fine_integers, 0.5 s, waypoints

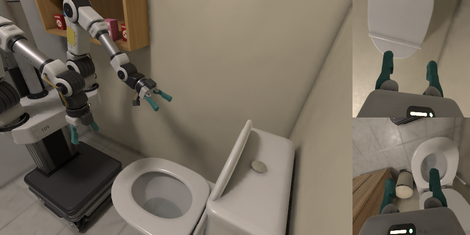R 392 -89 774, 0 0 -100, 0 100 0, 72. L 560 151 835, 91 -5 -42, 5 100 0, 72. Camera 927 -397 1228, -40 72 -57, 86 50 3
39164,-8930,77392,-1,-31402,24,7200,55958,15079,83487,559,20030,-334,7156

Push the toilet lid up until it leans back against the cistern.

done
